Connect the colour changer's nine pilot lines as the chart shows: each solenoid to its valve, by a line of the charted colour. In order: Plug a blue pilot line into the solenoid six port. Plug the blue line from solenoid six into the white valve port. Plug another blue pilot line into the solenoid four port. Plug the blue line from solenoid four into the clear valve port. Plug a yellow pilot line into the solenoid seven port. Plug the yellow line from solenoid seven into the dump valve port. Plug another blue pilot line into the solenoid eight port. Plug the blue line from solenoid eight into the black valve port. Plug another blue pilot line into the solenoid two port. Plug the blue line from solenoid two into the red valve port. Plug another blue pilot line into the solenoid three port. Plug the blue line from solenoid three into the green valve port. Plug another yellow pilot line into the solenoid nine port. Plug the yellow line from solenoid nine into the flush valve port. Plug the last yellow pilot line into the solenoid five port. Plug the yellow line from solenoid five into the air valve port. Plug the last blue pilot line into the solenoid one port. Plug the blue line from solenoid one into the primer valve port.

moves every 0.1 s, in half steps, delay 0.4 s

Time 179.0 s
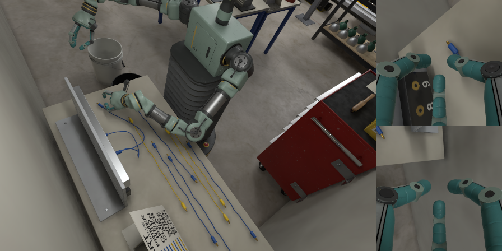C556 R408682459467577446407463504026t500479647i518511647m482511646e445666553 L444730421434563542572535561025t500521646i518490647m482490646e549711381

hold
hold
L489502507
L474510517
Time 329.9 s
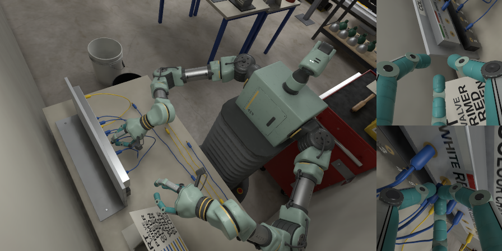C556 R466706356428566480434443548007t500486646i506503643m488508647e510690434 L512672299429555544570547554026t500521646i519490646m482489647e616674268

Rt500496501i509505503
Rt500498501
Ri504502502
R502498504499498504500t500499500i504502501m499500500
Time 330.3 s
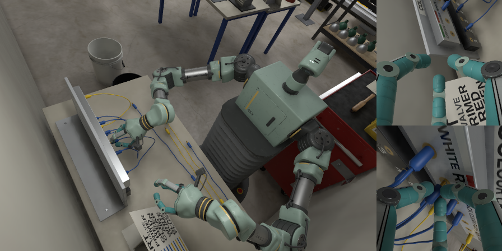C556 R466706356428566480434443548016t500482646i510506643m485510647e510690434 L512672299429555544570547554026t500521646i519490646m482489647e616674268

R507502507492494513500i505502501
R511506511485488522500i505503501
R516510514477484527500
R516510516475482529500i501500500e515530575
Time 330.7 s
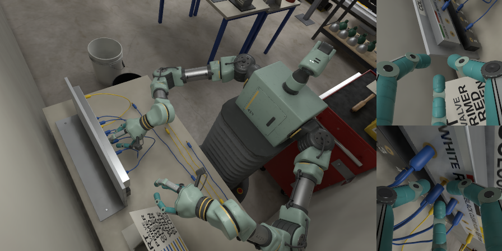C556 R466706356427566479434442548027t500478647i517510646m481512647e510690435 L512672299429555544570547554026t500521646i519490646m482489647e616674268

R516510516473482530500i499499500e519530574
R516510514473482530500e519524574
R518510512471482528500
R515506510473484526500
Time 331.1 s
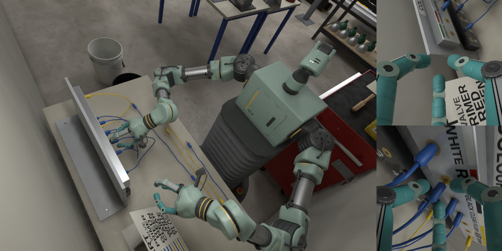C556 R467707357422556470438440550031t500477646i521512647m480511647e511693440 L512672299429555544570547554026t500521646i519490646m482489647e616674268

R513504506
hold
R504498501
hold
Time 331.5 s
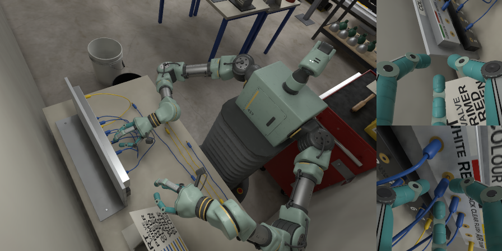C556 R469709359418535454443438554030t500477646i520511647m480511647e515698455 L512672299429555544570547554026t500521646i519490646m482489647e616674268

hold
hold
hold
R502496502t500505500i495498500m505497500
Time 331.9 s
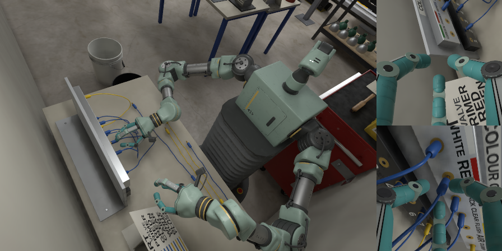C556 R470709359418530451444438555030t500477646i520511647m480511647e516699457 L512672299429555544570547554026t500521646i519490646m482489647e616674268

R502496504
Ri495498500
Rt500505500i495497500m505497500
Rt500505500i496497500m505497500
Ri495497500m505497500
R502494500t500505500i495497500m505497500
R502490500t500505500i495497500m505497500
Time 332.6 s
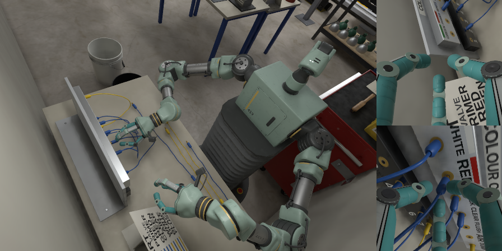C556 R470709359418530451444438555020t500482646i516509647m484509647e516699458 L512672299429555544570547554026t500521646i519490646m482489647e616674268

R500488498t500505500i495497499m505497499
R500490498t500505500i499500499m501500499
R498492496t500504498i494497497m507497497
R493494495t500506497i491495495m510495495
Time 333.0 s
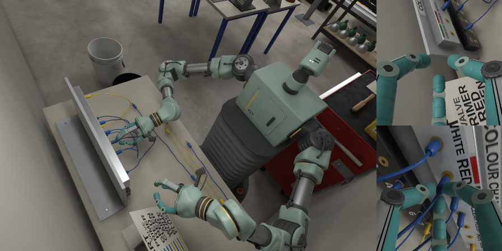C556 R470709359418530451444438555010t500487646i511507647m489506647e516699458 L512672299429555544570547554026t500521646i519490646m482489647e616674268

R491496491
R487496492
R487498490t500506497
R485498490
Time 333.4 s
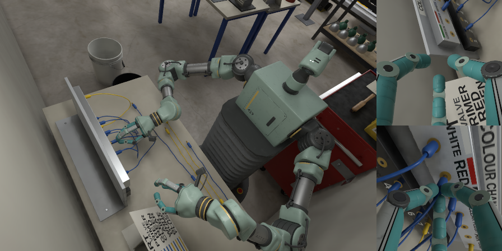C556 R470708359418530451444438555005t500491647i509506647m490506647e516699458 L512672299429555544570547554026t500521646i519490646m482489647e616674268

R482498488
R480498488
R483500490
hold
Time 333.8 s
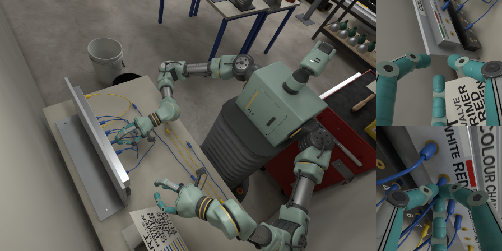C556 R469708358418530451444438555003t500490647i507504646m491505647e516699457 L512672299429555544570547554026t500521646i519490646m482489647e615674268

R491500495
R498500498
R500498500e498494500
R502498502
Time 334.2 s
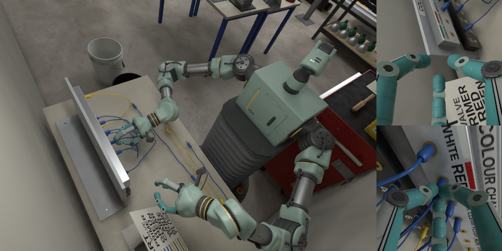C556 R468707358418530451444438555002t500490647i506504645m491504647e516699456 L512672300429555544570547554026t500521646i519490646m482489647e615674268

R502498502
hold
hold
hold
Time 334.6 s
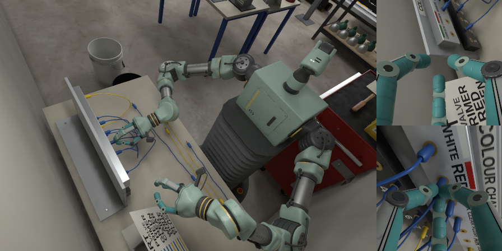C556 R468707358418530451444438555003t500490647i507504646m491504647e516699456 L512672299429555544570547554026t500521646i519490646m482489647e615674268

hold
Rt500505498i495497498m508496496
R502498500t500498499i502501500m501500498
R515492508t500492499i509505500m493504499
R533482520t500489500i511507501m491506500
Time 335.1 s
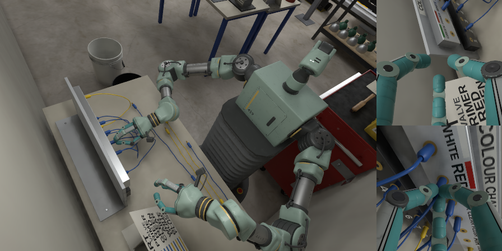C556 R468707358418530451444438555003t500490647i507504646m491504647e516698456 L512672299429555544570547554026t500521646i519490646m482489647e616674268

R558464531i511506501m490506500
R577450537500498498500i506503501m494504501e501492522
R592446525503490492500t500499500m498501500e494482513
R595454504508480485500e486472502
R587476485513470478500e483468496
R573498475517466476500e483466496
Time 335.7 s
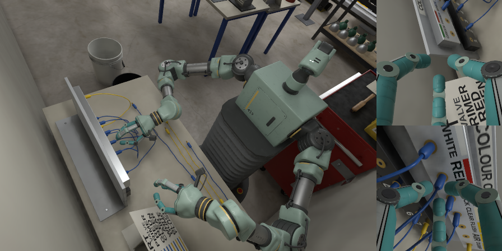C556 R472706360418531451444438555022t500480647i516509646m484509647e516698458 L512673299429555544570547554026t500521646i519490646m482489647e616674268

R561514472519464473500
R553520473519462475500
R551522475519460475500
R552524479521460477500
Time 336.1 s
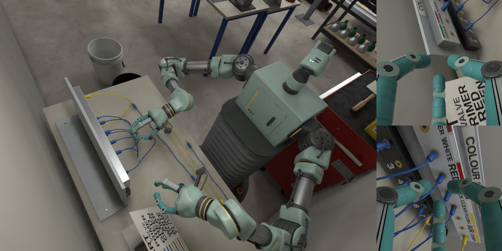C556 R486699362425537445436440548026t500479647i518510647m482510647e515695460 L512672299429555544570547554026t500521646i519490646m482489647e616674268

R554524483522458479500
R557524485522458481500
R559524487520456483500
R563522486518456486500
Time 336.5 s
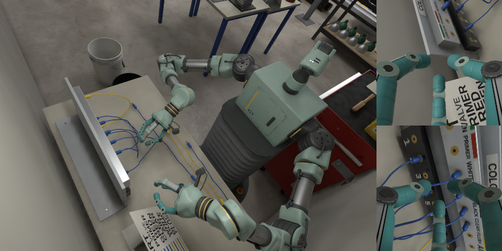C556 R495702357443552437420446527026t500479647i518510647m482510647e513690460 L512672299429555544570547554026t500521646i519490646m482489647e615674268

R567524488517454488500
R571524489515454490500
R573528491511452493500
R574530495509450495500
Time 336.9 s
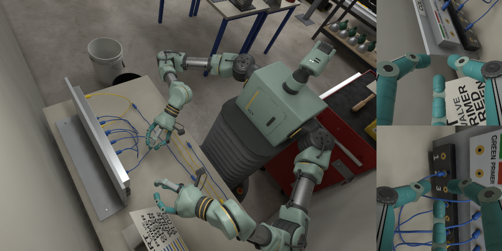C556 R504707354464565433412453502026t500479647i518510647m482510647e511686460 L512672299429555544570547554026t500521646i519490646m482489647e616674268

R572532497505450495500
R572532499501450496500
R570534499497450494500
R570536499493450495500
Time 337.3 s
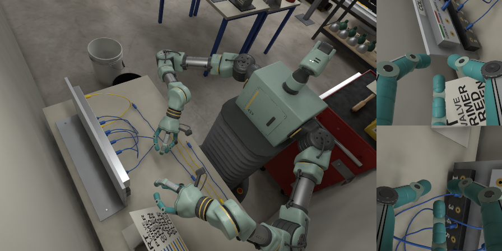C556 R515712352485572433412459476026t500479647i518510647m482510647e511685459 L512672299429555544570547554026t500521646i519490646m482489647e616674268

R566538500491452493500
R562540498489452491500
R560544499489452489500
R560550499487454490500
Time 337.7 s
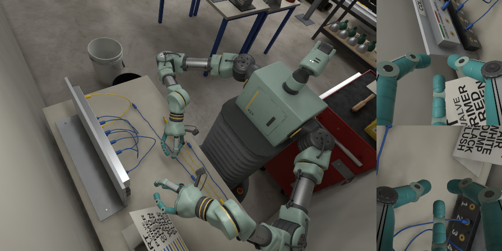C556 R527717352506574433421462452026t500479647i518510647m482510647e512687459 L512672299429555544570547554026t500521646i519490646m482489647e616674268

R560562499487458490500
R558570497489464491500
R546570494493476493500
R532560494496486497500
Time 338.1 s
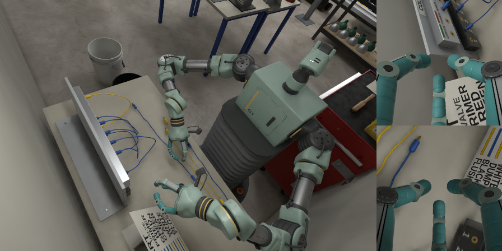C556 R538724351527570434435462434026t500479647i518510647m482510647e514693460 L512672299429555544570547554026t500521646i519490646m482489647e616674268

R516540496
hold
hold
hold
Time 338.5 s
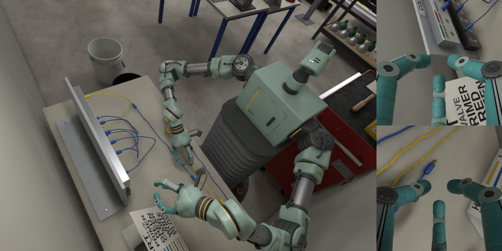C556 R547734351544564437447461424026t500479647i518510647m482510647e517701458 L512672299429555544570547554026t500521646i519490646m482489647e616674268

hold
R510502487500498500500
R517510474500496500500
R527522458500494500500
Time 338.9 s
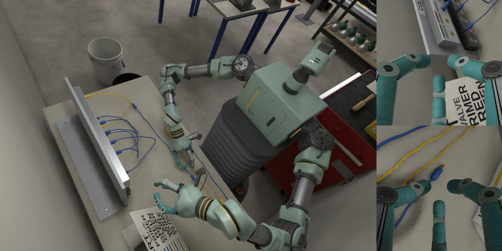C556 R549740350546563437449461423026t500479647i518510647m482510647e519704458 L512672299429555544570547554026t500521646i519490646m482489647e616674268

R530532452500492500500
R531540456
R526544465
R519542477
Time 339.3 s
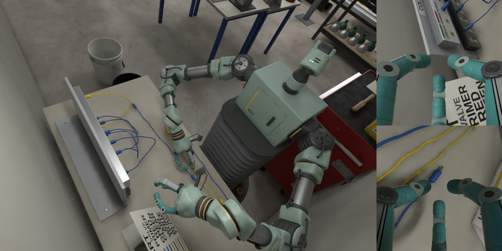C556 R550741348547563438450461423026t500479647i518510647m482510647e519705456 L512672299429555544570547554026t500521646i519490646m482489647e616674268

R514534486
R509522493
hold
hold
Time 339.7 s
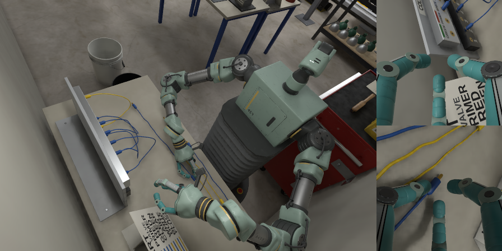C556 R554747341549563439452461421026t500479647i518510647m482510647e521710448 L512672299429555544570547554026t500521646i519490646m482489647e616674268

Rt500497501m499500500
hold
Rt500496502
Rt500495502m498500501
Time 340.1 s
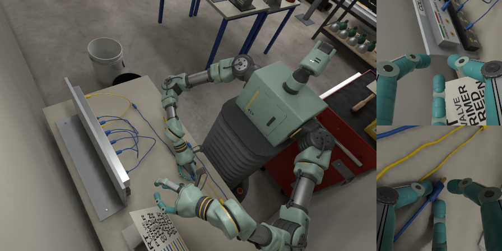C556 R556750339549563439452461421024t500481646i518510647m483511646e523713446 L512672299429555544570547554026t500521646i519490646m482489647e616674268

R502506502t500502502i496498500m503498501
R502508504t500502501
R502510504t500503501i495498500m504497500
R502508504t500503501i495497500m504496500
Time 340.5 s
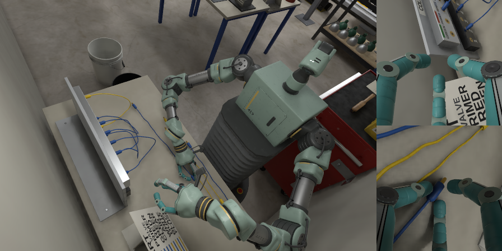C556 R556750339549563439452461421024t500481645i518510647m483511646e523713446 L512672299429555544570547554026t500521646i519490646m482489647e615674268

Rt500499500i497498498m502496498
Rt500502499i494497496m506494496
R502500502
R502488502t500503499i496498498m506493496
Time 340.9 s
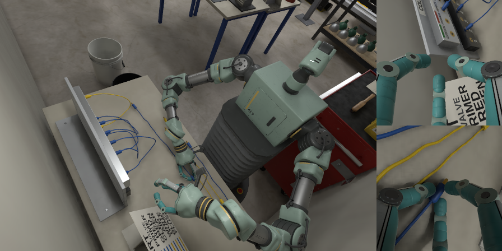C556 R556751340549562439452461421015t500486645i514508647m487510647e523713446 L512672299429555544570547554026t500521646i519490646m482489647e615674268

R502470502m506493497
R502452502
R502442502t500503499i501500501m502495499
R502444502t500503499i502501501m500496499
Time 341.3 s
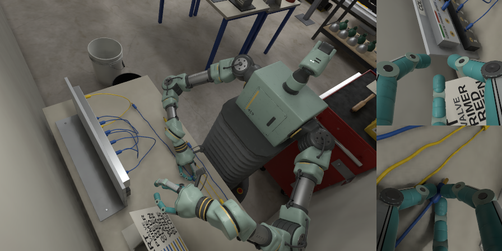C556 R556751340549563439452461421009t500487645i509505643m488510646e523713446 L512672299429555544570547554026t500521646i519490646m482489647e615674268

R502456502
hold
Ri501500501
hold
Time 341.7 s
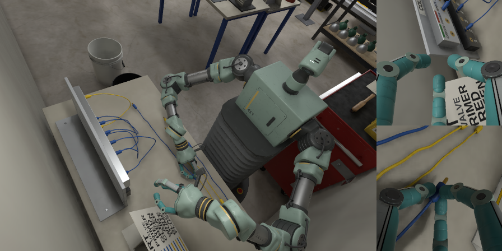C556 R556745340549563439452461421009t500486646i508504643m489509646e521710446 L512672299429555544570547554026t500521646i519490646m482489647e616674268

hold
R494478501
R484458498
R463440495498508502500
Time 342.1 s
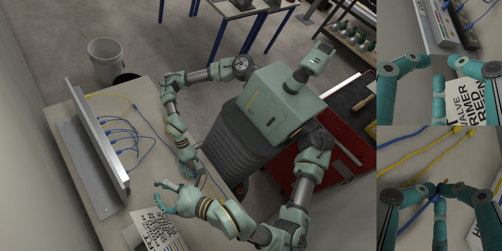C556 R556741340549563439452461421011t500486646i509505644m488509646e519708445 L512672299429555544570547554026t500521646i519490646m482489647e616674268

R446436491499520504500
R438444492497532506500
R440454491495542509500
R447464495493548509500e503500522
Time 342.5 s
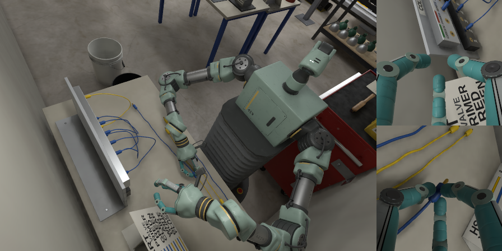C556 R555737340549563439452461421011t500486646i510505645m487509646e518706445 L512672299429555544570547554026t500521646i519490646m482489647e616674268

R453472494493550511500e508514517
R455476494493552511500
R455480494496552513500
R455480494496552513500
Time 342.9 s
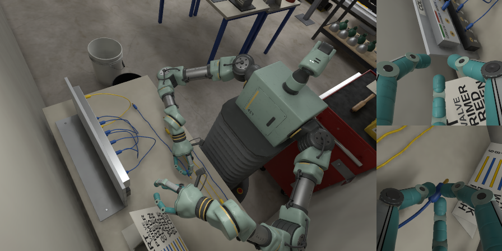C556 R545729338535563431441458431011t500486646i510505645m487509646e515701447 L512672299429555544570547554026t500521646i519490646m482489647e616674268

R455480496498552512500
R455478497498552512500
R454474502500552514500
R454474506502554514500
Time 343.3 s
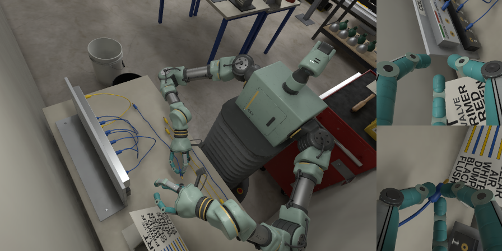C556 R536726336511563423427452451011t500486646i510505645m487509646e517703449 L512672299429555544570547554026t500521646i519490646m482489647e616674268

R457470511502552514500
R460470517503552512500
R462472521503552512500
R463478523505552511500
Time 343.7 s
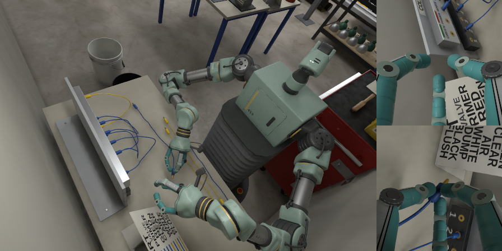C556 R528723336485562423420446473011t500486646i510505645m487509646e518706446 L512672299429555544570547554026t500521646i519490646m482489647e615674268

R461484523505552511500
R458492519507552511500
R454498516509552511500t500504498i499500499m503496498
R453504510509554511500t500505498i498499499m504495498
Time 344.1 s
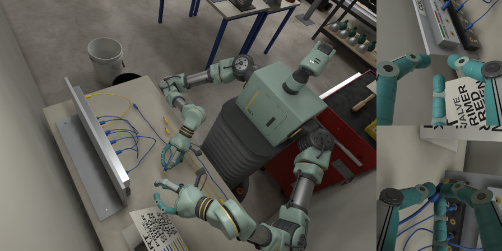C556 R521719339460562432419442494011t500486646i510505645m487509646e519708440 L512672299429555544570547554026t500521646i519490646m482489647e615674268

R450510506511552509500i497499499m505495498e543540428
R442518505511552509500i499499499m504495498e556550431
R430530507511548507500i499499500e554546445
R409544511509536505500t500505497i499499499m504494497
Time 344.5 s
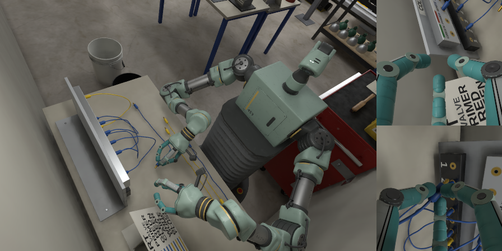C556 R513718342440561449424437514010t500486646i509505644m487509646e521711431 L512672299429555544570547554026t500521646i519490646m482489647e615674268

R389556518504522503500
R382556523
R386552522t500505498
R408538520t500504499m506495496e459456545
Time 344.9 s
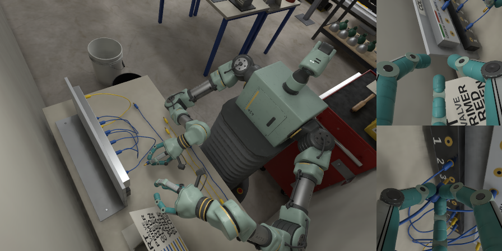C556 R503721343426561471433433531009t500487646i507504644m488509647e529718420 L512672299429555544570547555026t500521646i519490646m482489647e616674268

R432526517
R459512511
R481504506500500500500t500504499i501501501m504495498
Rt500502499i502502502m502496499
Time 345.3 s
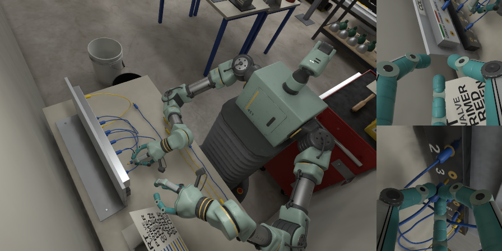C556 R485731346424561478436432534008t500487645i507503643m488509646e524714426 L512672299429555544570547554026t500521646i519490646m482489647e616674268

hold
Rt500503499i501501501
hold
R504498501502500498500
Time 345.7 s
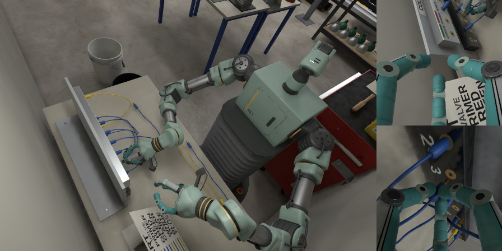C556 R478733348424560477436432534008t500486647i507504643m490509646e521710430 L512672299429555544570547554026t500521646i519490646m482489647e616674268

R504498500503504496500
R504498498505506493500
R502496498505508493500
R502496498
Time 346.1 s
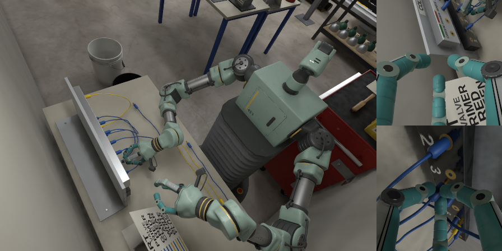C556 R478733348424561478436432534009t500486647i508505645m489509646e521710430 L512672299429555544570547554026t500521646i519490646m482489647e616674268

hold
hold
hold
hold
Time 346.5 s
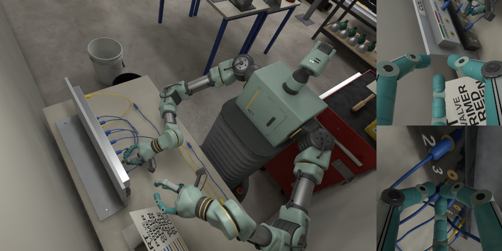C556 R478733347425564481434433534009t500486647i508505645m489509646e521710427 L512672299429555544570547554026t500521646i519490646m482489647e616674268

hold
hold
R500498504
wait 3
R502496502
hold
